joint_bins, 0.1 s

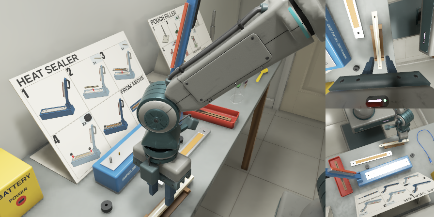R joints -15 6 5 126 -1 48 119, 399 127 77, 0 0 -100, -99 13 0, 33. Torso joints 404. Camera 204 443 544, 43 -71 -55, -85 -52 0

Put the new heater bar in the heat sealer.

129 132 127 131 128 121 126 83 128
